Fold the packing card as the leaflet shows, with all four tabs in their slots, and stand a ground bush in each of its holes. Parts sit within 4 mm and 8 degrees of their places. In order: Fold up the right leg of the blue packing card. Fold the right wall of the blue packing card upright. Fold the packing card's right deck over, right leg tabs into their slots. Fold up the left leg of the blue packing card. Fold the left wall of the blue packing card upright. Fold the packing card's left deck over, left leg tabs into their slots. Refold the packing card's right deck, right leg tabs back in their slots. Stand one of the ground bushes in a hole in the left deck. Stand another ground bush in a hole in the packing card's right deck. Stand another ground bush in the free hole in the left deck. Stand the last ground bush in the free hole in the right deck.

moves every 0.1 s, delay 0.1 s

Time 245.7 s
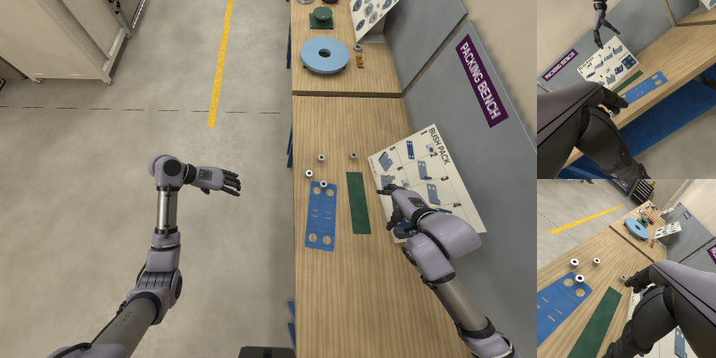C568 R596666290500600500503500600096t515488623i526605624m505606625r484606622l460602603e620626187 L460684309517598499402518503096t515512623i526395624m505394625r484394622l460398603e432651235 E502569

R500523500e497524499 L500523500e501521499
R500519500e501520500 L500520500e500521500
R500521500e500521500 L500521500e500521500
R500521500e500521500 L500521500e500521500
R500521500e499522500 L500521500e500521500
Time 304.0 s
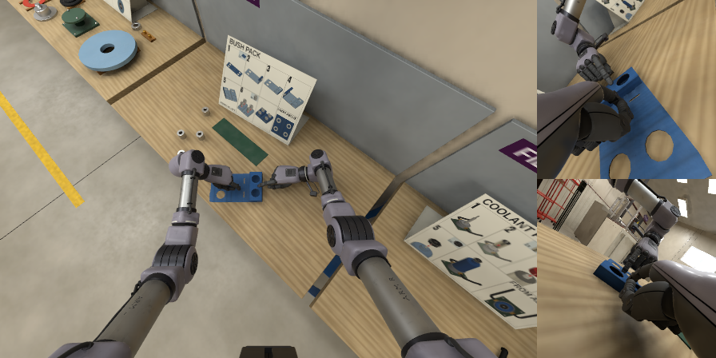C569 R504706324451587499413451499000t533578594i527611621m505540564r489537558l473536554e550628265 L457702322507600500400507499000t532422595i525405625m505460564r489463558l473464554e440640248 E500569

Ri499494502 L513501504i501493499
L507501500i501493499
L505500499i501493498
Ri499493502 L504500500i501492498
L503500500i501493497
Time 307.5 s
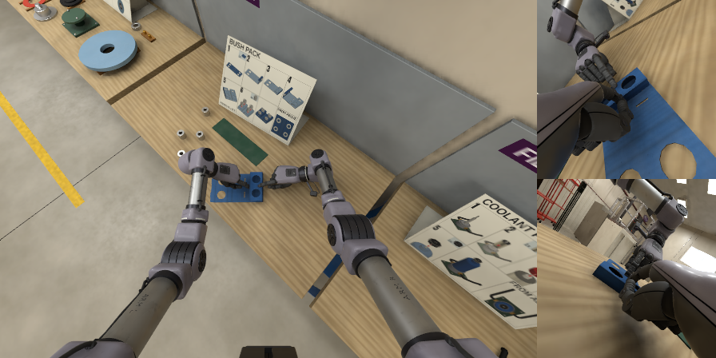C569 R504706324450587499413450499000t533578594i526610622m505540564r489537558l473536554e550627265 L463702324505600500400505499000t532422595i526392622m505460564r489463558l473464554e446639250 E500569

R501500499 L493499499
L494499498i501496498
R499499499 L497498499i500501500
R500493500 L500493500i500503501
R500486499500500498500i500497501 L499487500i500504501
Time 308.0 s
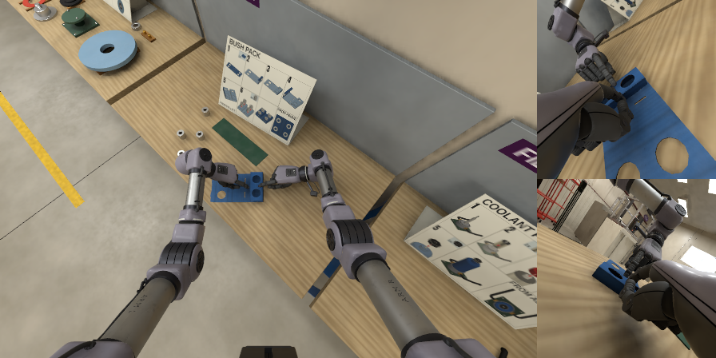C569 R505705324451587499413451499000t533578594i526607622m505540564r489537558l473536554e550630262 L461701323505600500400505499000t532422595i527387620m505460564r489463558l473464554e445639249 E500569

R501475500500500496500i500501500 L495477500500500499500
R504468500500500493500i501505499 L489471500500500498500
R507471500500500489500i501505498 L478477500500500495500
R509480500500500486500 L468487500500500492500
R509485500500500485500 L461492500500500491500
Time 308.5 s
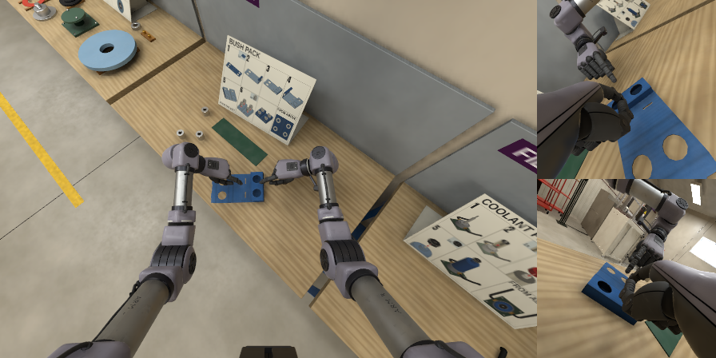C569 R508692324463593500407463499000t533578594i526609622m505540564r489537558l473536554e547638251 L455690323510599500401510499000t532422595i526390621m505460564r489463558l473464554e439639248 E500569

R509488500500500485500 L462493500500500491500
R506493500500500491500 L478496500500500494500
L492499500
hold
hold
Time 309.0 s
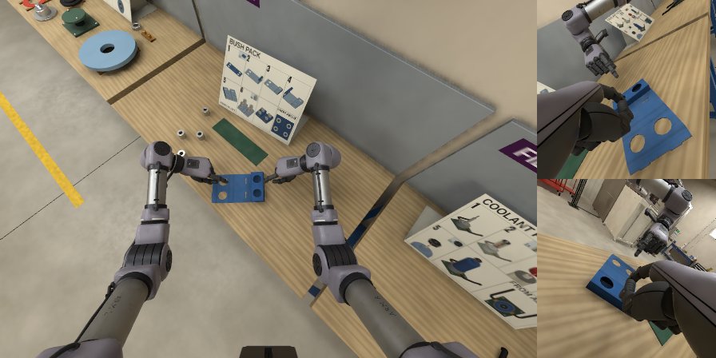C569 R512688324479598500402479499000t533578594i526610621m505540564r489537558l473536554e542638248 L443688323521598500402521499000t532422595i526390621m505460564r489463558l473464554e425637248 E500569

hold
B500508500
B499521500
B498536500
B497548500
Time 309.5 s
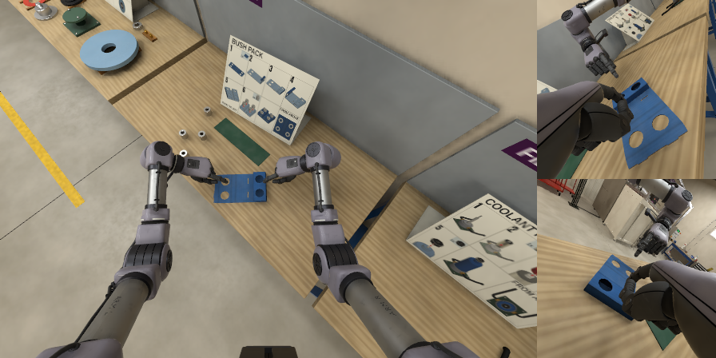C569 R509690322479598500402479499000t533578594i526610621m505540564r489537558l473536554e541641247 L441690321521598501402521498000t532422595i526390621m505460564r489463558l473464554e424639246 E500569

B496555499
B496559499
R500500500 B496559499
B497555499
B498544499
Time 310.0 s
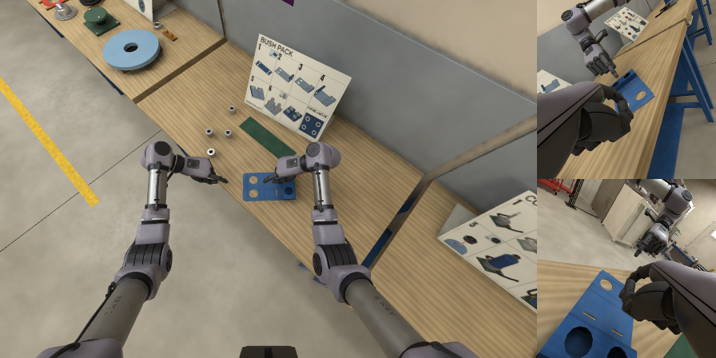C568 R506690324479598500402479500000t533578594i526610621m505540564r489537558l473536554e540640248 L438690323520598500402520499000t532422595i526390621m505460564r489463558l473464554e422639249 E500569

B498532499
B498519500
hold
hold
hold
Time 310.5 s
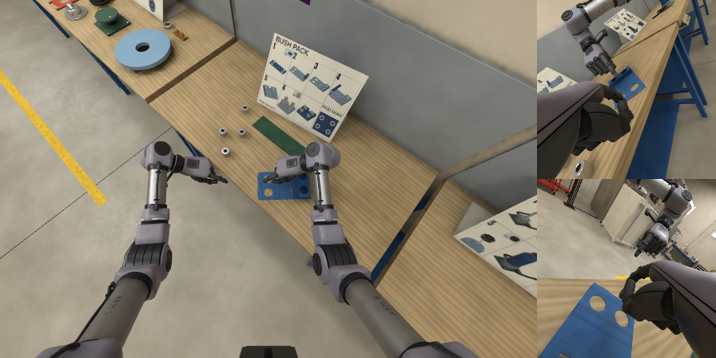C569 R515691321479598500402479499000t533578594i526610621m505540564r489537558l473536554e545641245 L446691320520598501402520498000t532422595i526390621m505460564r489463558l473464554e428640245 E500569

hold
hold
hold
hold
R520502502500500499500 L519503501
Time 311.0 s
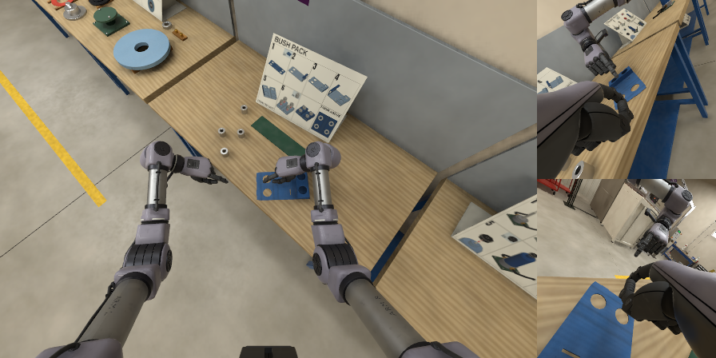C569 R507691323479598500402479501000t533578594i526610621m505540564r489537558l473536554e536641247 L439691324520598500402520500000t532422595i526390621m505460564r489463558l473464554e419640249 E500569

R541505503500499498500 L539505502
R553506504500499498500 L551507503500499500500
R551506504500499498500 L550507503
R547506504 L545507502
R548506504500500498500 L545507502500500501500
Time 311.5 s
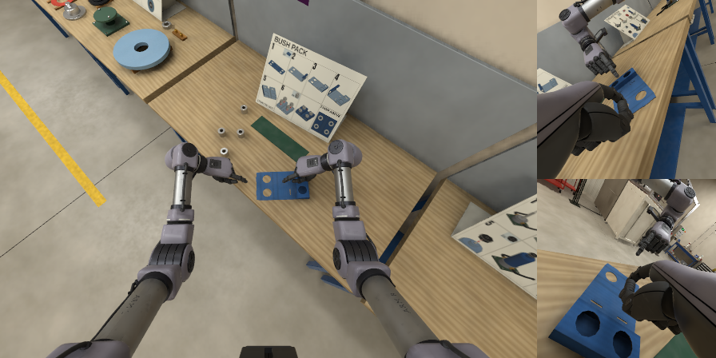C569 R529693325482598500402482499000t533578594i526610621m505540564r489537558l473536554e550641249 L460693325520598500402520499000t532422595i526390621m505460564r489463558l473464554e433642249 E500569

R550506504500499498500 L548507502500499501500
R548507504500499498500 L546507503
R544510504500499498500 L539511502
R537514503500500498500 L532515502
R522521502 L519521500
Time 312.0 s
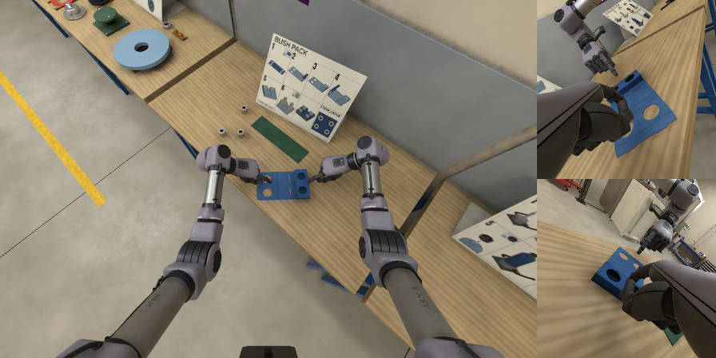C569 R554698326485599500401485498000t533578594i526610621m505540564r489537558l473536554e566636255 L483699325519598500402519499000t532422595i526390621m505460564r489463558l473464554e451640250 E500569

R508525500500500499500 L507523499
R501517500 L499516499
hold
hold
hold
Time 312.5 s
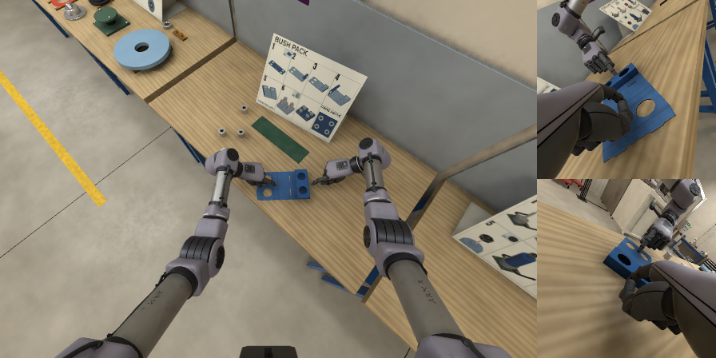C569 R559706327486599500401486498000t533578594i526610621m505540564r489537558l473536554e567631261 L486706325519598500402519499000t532422595i526390621m505460564r489463558l473464554e453639252 E500569

hold
hold
R498502500 L500504501
R497503500 L499509501
R496503501 L498510500
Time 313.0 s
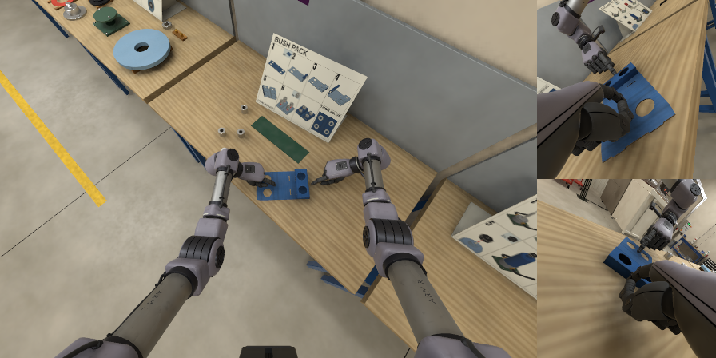C569 R558706327486599500401486498000t533578594i526610621m505540564r489537558l473536554e567631261 L486707325519598500402519499000t532422595i526390621m505460564r489463558l473464554e453638253 E500569

R495501501 L499509500
R495501500 L500508500i500502501
R495501499 L501507500i500502501
R495500499 L502507499i500502502
R495499499
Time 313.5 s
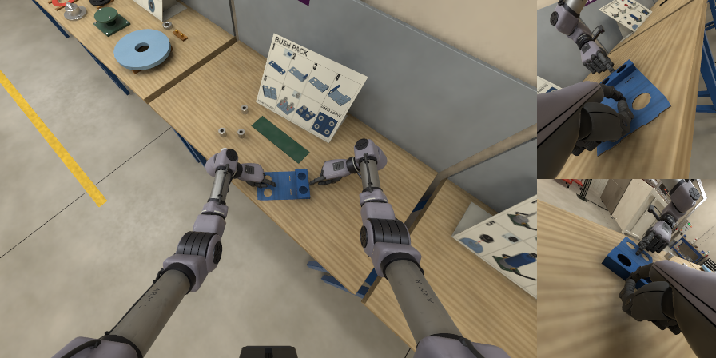C569 R555707327486599500401486498000t533578594i526609621m505540564r489537558l473536554e566631261 L486710326521598500402521499000t532422595i527386619m505460564r489463558l473464554e452637255 E500569

R496496499 Li500504502
R497492499i500505499 Li499506503
R497487499i501507498 Li499507503
R496485499i501508498 Li499508503
R495482499i501507498 Li499509503
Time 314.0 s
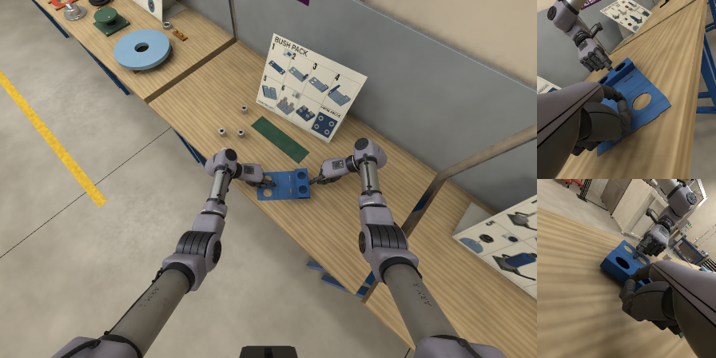C569 R554703327487599500401487498000t533578594i526604623m505540564r489537558l473536554e565634258 L486710326522598500402522499000t532422595i527386620m505460564r489463558l473464554e451637255 E500569

R492481499i501508497 L501506498i499508503
R490482499i501508497 Li499509504
R490483499i501509497
R491486499i501511496 L500506498500499504500i499510504
R492490499i501512496
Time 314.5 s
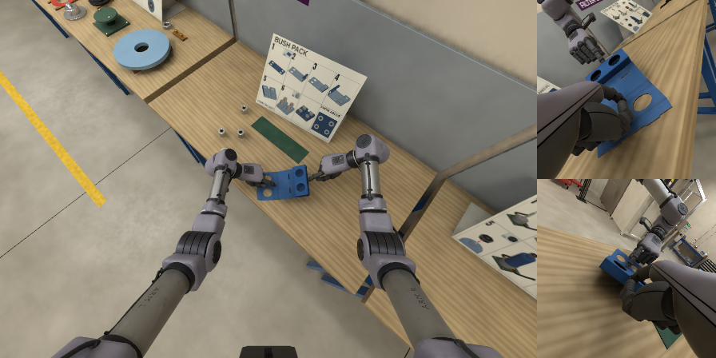C569 R551693327487599500401487498000t533578594i526603624m505540564r489537558l473536554e565637254 L486710326523597500403523499000t532422595i527388621m505460564r489463558l473464554e451637255 E500569

R498493499i501513495 L500507498i499510503
R504494500i501514495
R507490500i501510495 L500504498i499510503
R507485500i500498500 L500499498
R499484499i499494502 L499496498i499511503
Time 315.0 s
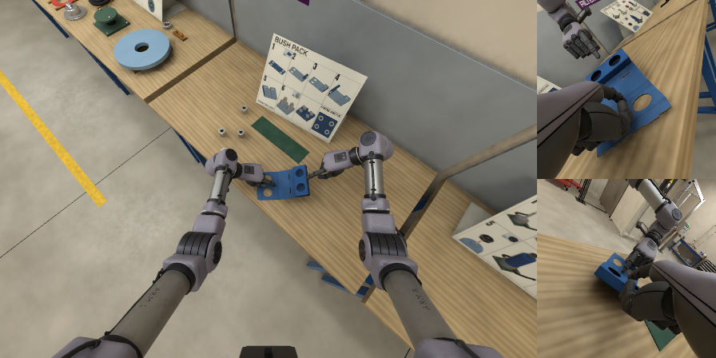C569 R552688327486599500401486498000t533578594i527618618m505540564r489537558l473536554e566637253 L486709326522598500402522499000t532422595i527389621m505460564r489463558l473464554e451637255 E500569

R488487499i499494503 L497492499i499509503
R475493499i500496502 L494484500
R467499499 L491477500i500499500
R459506499 L481474499i501493498
R454512499 L468475499i501492497
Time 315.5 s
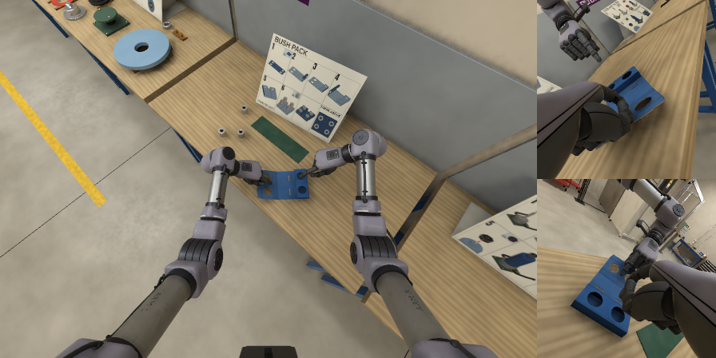C569 R541683327486599500401486498000t533578594i526610621m505540564r489537558l473536554e561639252 L483701325519598501402519498000t532422595i526397624m505460564r489463558l473464554e452639251 E500569

R454516499 L459488499499500498500
R457517499 L459502499500500496500
R463518499500500499500 L467517499500500494500
R470518499500500498500 L480527499500500493500
R480517499 L494528500500500494500
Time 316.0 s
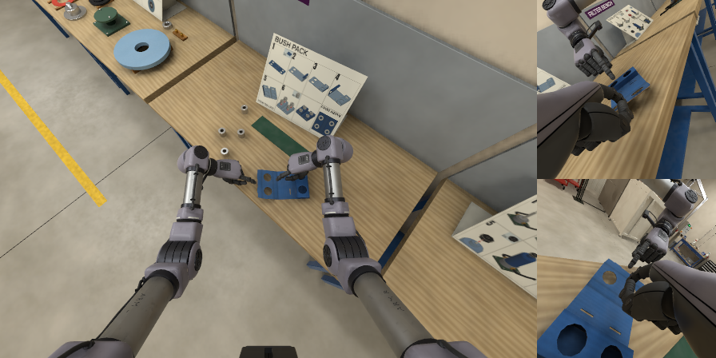C569 R518692326487599499401487498000t533578594i526610621m505540564r489537558l473536554e543639252 L465701325525597500403525498000t532422595i526390621m505460564r489463558l473464554e438641250 E500569

R487514499 L502523500500500495500
R494508499 L504513500
hold
hold
hold
hold
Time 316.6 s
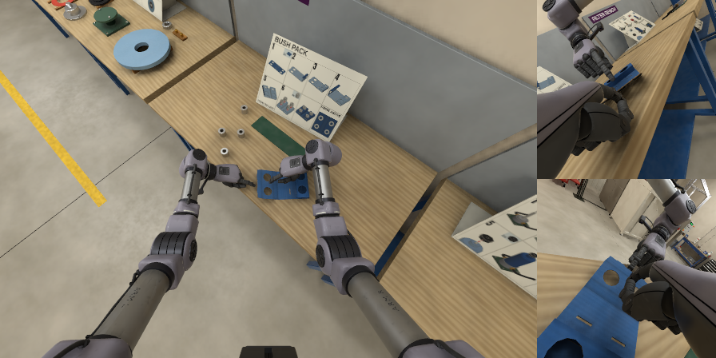C569 R513697326488599499401488498000t533578594i526610621m505540564r489537558l473536554e538639252 L465709325531595500405531498000t532422595i526390621m505460564r489463558l473464554e435638255 E500569

hold
R501501500
hold
R501500500
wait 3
R498504500 L502504500500500498500
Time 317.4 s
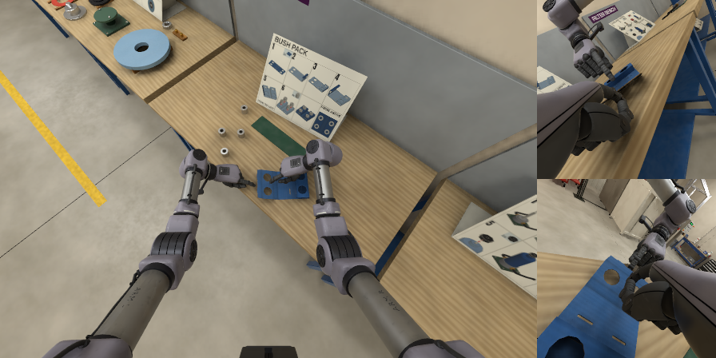C569 R514697326488599499401488498000t533578594i526610621m505540564r489537558l473536554e539639252 L465709325531595500405531498000t532422595i526390621m505460564r489463558l473464554e435638255 E500569

R497508500 L504507501500499496500
R496511500500499500500 L507506501
R495512500 L508504500
R496512500 L506503500
R497512500 L502501500
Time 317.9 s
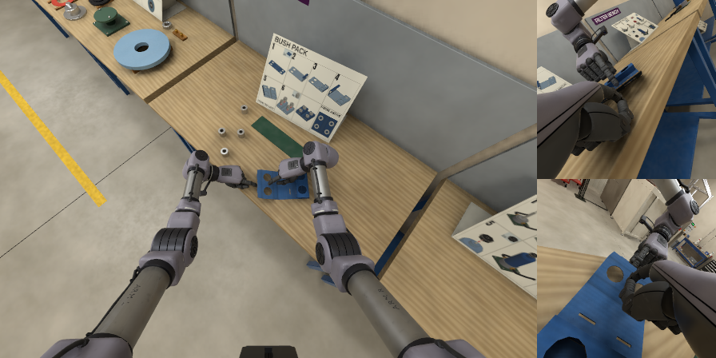C569 R512702326488599499401488497000t533578594i526610621m505540564r489537558l473536554e538638253 L468711325534594501406534497000t532422595i526390621m505460564r489463558l473464554e436636258 E500569

R498510500
R499509500
R500509500 Li500500501
R500509500
R500509499
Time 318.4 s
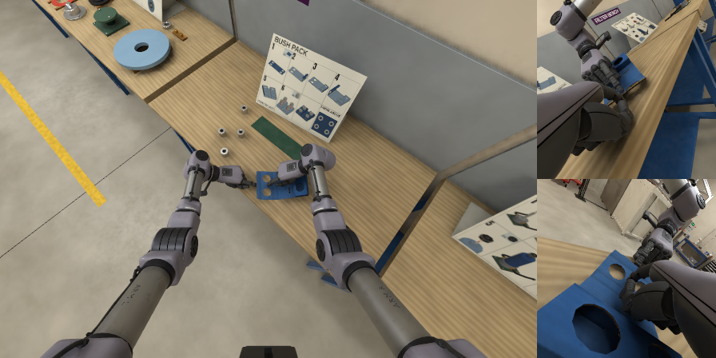C569 R511707326487599499401487497000t533578594i527612620m505540564r489537558l473536554e538636255 L468711325534594501406534497000t532422595i526391622m505460564r489463558l473464554e436636258 E500569

R499509498i500497501 L501500500i500499499
R499508498 L503498500500500502500i500500499
R499508498 L505495500500500504500
L506493499500500506500i500497499
R500506498 L506492499500500507500
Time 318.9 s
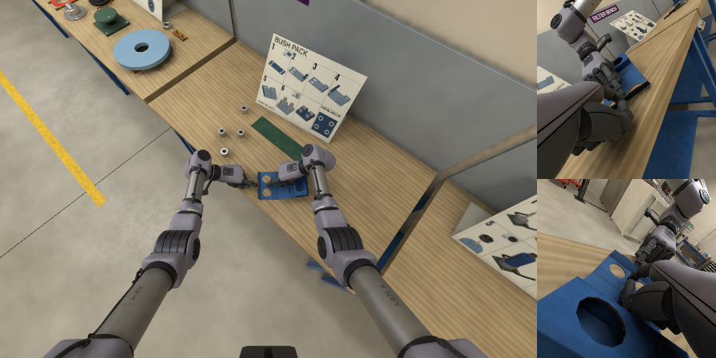C569 R511709326486599499401486497000t533578594i527614619m505540564r489537558l473536554e539635257 L469710325531595501405531498000t532422595i526394623m505460564r489463558l473464554e437637256 E500569

L507492499500500507500
Ri499495503 L508493500500500507500i501493498
L506495500
Ri499493503 L503498500i501492497
Ri499492503 L498502500500500498500i501488495
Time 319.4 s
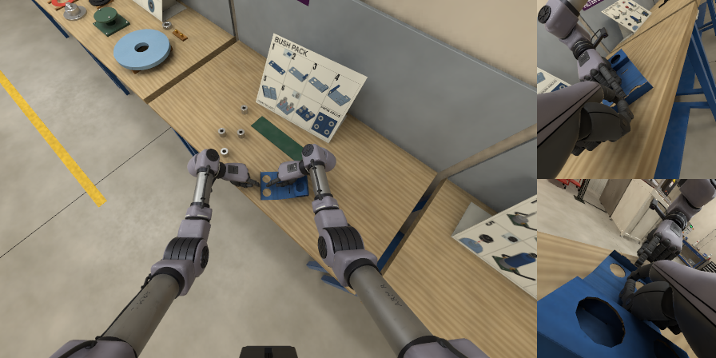C569 R511709326485599499401485497000t533578594i527614620m505540564r489537558l473536554e539635257 L471707325521598501402521498000t532422595i526396624m505460564r489463558l473464554e442640252 E500569

Ri499492503 L494504500500500496500i501488495
Ri499490504 L492505500500500495500
L493505499500500494500i501491496
Ri499489504 L497502499500500495500
L501499500500500498500
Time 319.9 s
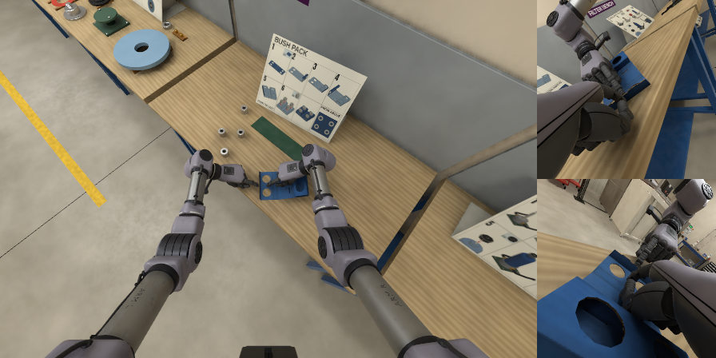C569 R511709326485599499401485497000t533578594i527613620m505540564r489537558l473536554e539635257 L468709325528596500404528498000t532422595i527387620m505460564r489463558l473464554e438639254 E500569

Ri499489504 L504496500500500502500
Ri499488504 L505493500500500504500
L506493499500500505500i500496499
Ri499488504 L506494500500500506500i500496499
Ri499487504 L506495499500500506500
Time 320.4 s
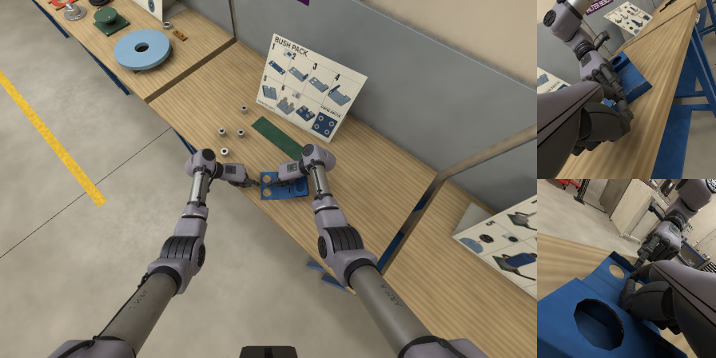C569 R511709326485599499401485497000t533578594i527612621m505540564r489537558l473536554e539635257 L469707325523597501403523498000t532422595i527389621m505460564r489463558l473464554e440640253 E500569

L506496499499499505500
L506498500499499505500
Ri499487504 L506500500500500504500i501494497
Ri499487504 L505501500
L503502499500500501500
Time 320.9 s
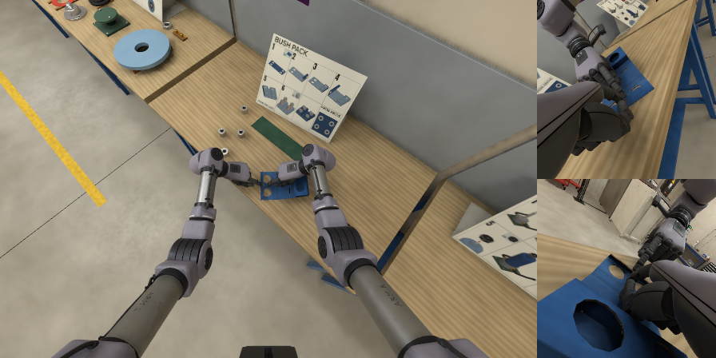C569 R511709326485599499401485497000t533578594i527611621m505540564r489537558l473536554e539635257 L472706325515599500401515498000t532422595i527389621m505460564r489463558l473464554e445640251 E500569

Ri499486504 L502502499i500497498
Li500498499
hold
hold
Ri499486505 L501503499i500499500
L501505499
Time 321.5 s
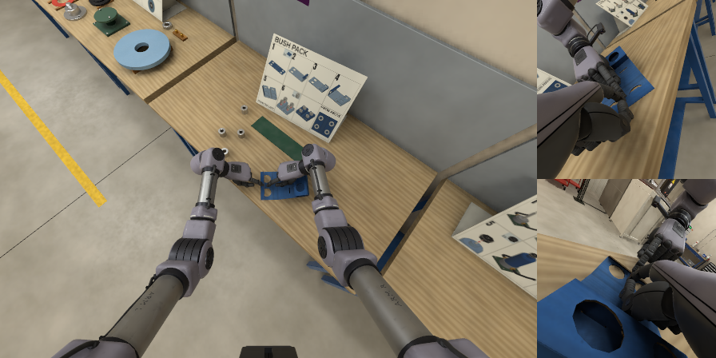C569 R511709326485599499401484497000t533578594i527611621m505540564r489537558l473536554e539635257 L472706325515599500401515498000t532422595i527387620m505460564r489463558l473464554e446640251 E500569

Ri499485505 L501506499i500501501
Ri499486504 L500507499i500502501
Ri499485504 L500506499500500501500
Ri499486504 L500504499
Ri499485504 Li500505502
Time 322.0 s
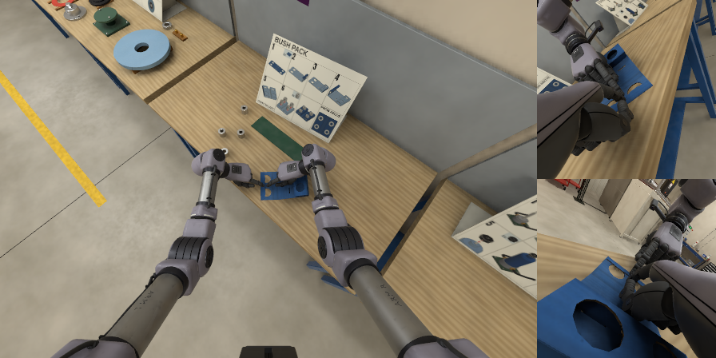C569 R511708326485599499401484497000t533578594i527611621m505540564r489537558l473536554e539635257 L472708326515599500401515498000t532422595i527384619m505460564r489463558l473464554e446640252 E500569

Li499506502
Li499507503
Li499508503
R502504498 Li499508503
R502501498 Li499509503
R502499498 Li499510504
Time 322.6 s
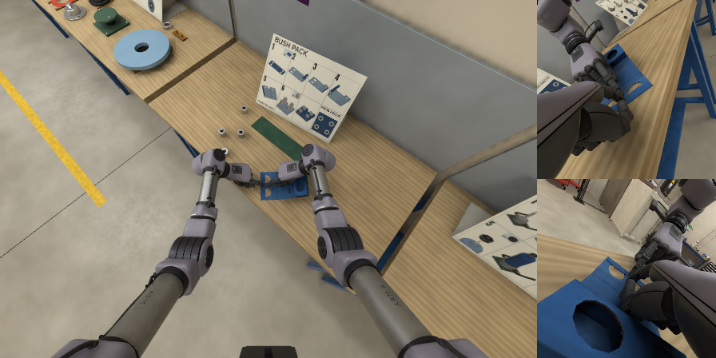C569 R511708326485599499401485497000t533578594i526610621m505540564r489537558l473536554e539635257 L473708326515599500401515498000t532422595i527386620m505460564r489463558l473464554e446640252 E500569

R502496498 L499502499
R501492498 L499501499i499510504
R501487499i499491502 L498500499i499511503
R504478500i500504499 L498497499i499510503
R509470500i501510498 L498494499
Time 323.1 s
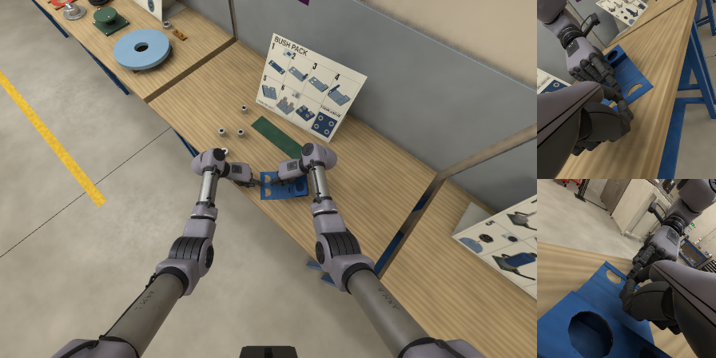C569 R512703326487599499401487497000t533578594i525595625m505540564r489537558l473536554e538637254 L473707326515599500401515498000t532422595i526392622m505460564r489463558l473464554e446640252 E500569

R518466500500500502500 L498490499i499506502
R527468501500500503500i501510497 L499487499i500503501
R537477502 L499483500i501494498
R544488502499500500500 L497481500i501492497
R545502503499500499500 L491481500500500498500i501492497
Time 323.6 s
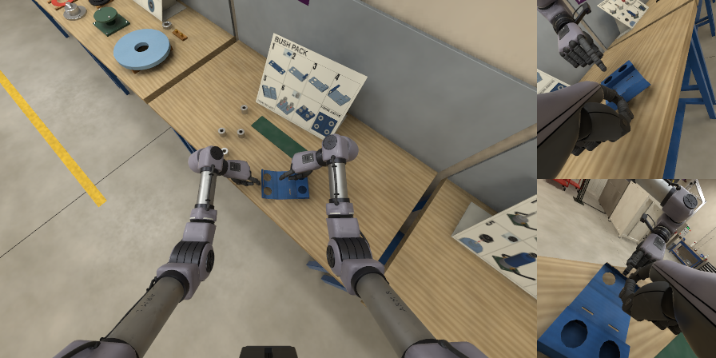C569 R525688326485599500401485498000t533578594i526610622m505540564r489537558l473536554e545640251 L472700325514599501401514498000t532422595i526396623m505460564r489463558l473464554e446641250 E500569

R543512503 L485486500500500496500
R533520501 L481501500500500494500
R524523500 L481517499500500491500i500499500
R513523500 L487527499500500490500
R505519500 L495530500500500491500
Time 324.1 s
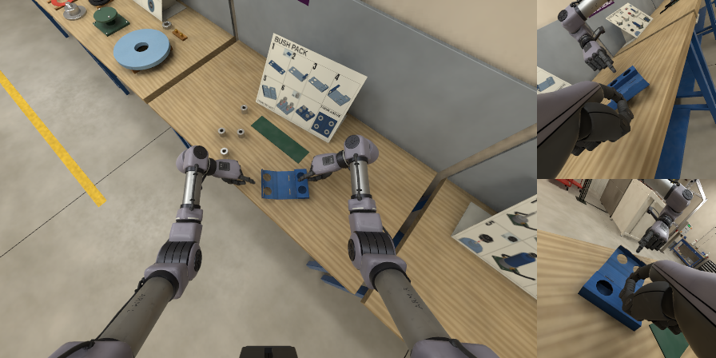C569 R543696327486599499401486498000t533578594i526610621m505540564r489537558l473536554e559637254 L464701325524597500403524498000t532422595i526390621m505460564r489463558l473464554e438641250 E500569

R501510501 L503524500500500493500
R501503501 L505516500501500495500
L504508500501500497500
L501504500
hold
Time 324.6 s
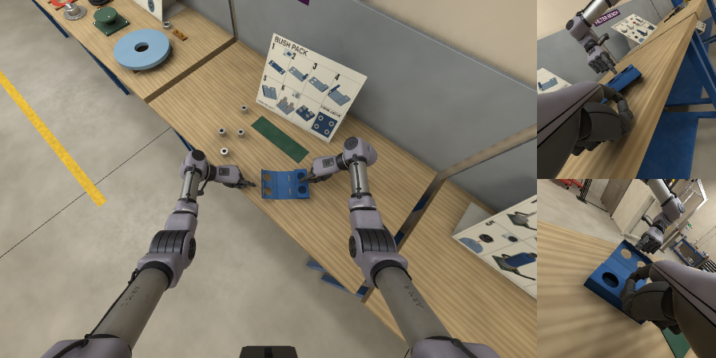C569 R544700327486599499401486498000t533578594i526610621m505540564r489537558l473536554e559636256 L465710325534594501406534498000t532422595i526390621m505460564r489463558l473464554e434637256 E500569

hold
R499506499500501500500 L510502501500500499500
R498511498 L520505502500501498500
R499512498 L526504503
R499510500 L526502502
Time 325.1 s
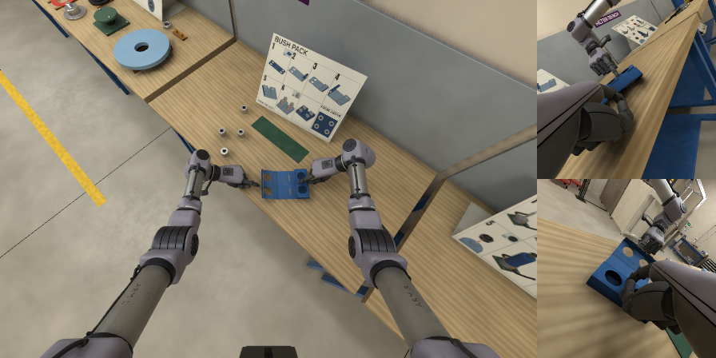C569 R544703326486599499401486499000t533578594i527611621m505540564r489537558l473536554e559636256 L471711325536593501407536499000t532422595i526390621m505460564r489463558l473464554e436636259 E500569

R499510500 L523500500500500501500
R499511499i500497501 L521500499500500502500
R498511499i499495502 L516500499
L513500500
Ri499491504 L509500500
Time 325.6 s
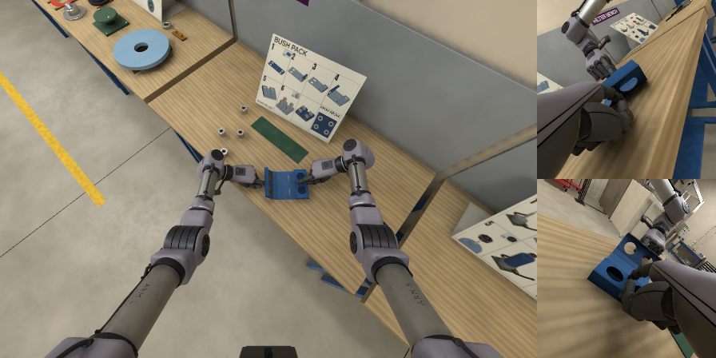C569 R544705327483599499401483498000t533578594i527617618m505540564r489537558l473536554e560634258 L482711326535594501406535499000t532422595i526390621m505460564r489463558l473464554e443635259 E500569

Ri499489504 L507499500
Ri499489505 L506497500500500502500
Ri499488505 L505496499i500496499
Ri499488505 L506495499499499503500
Ri499489504 L506495500
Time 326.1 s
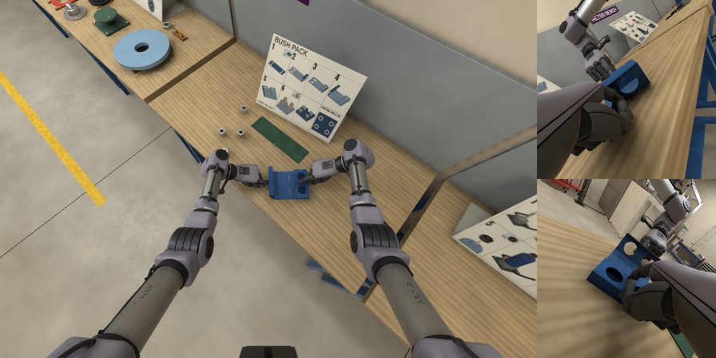C569 R544705327482598499402482498000t533578594i527615619m505540564r489537558l473536554e560634258 L485710326533594501406533499000t532422595i526396623m505460564r489463558l473464554e446636258 E500569

Ri499488504 L507495500500500501500i501490496
Ri499488505 L508496500
L508497500i501486495
Ri499488505 L507498500
Ri498485505 L506499500i502484494
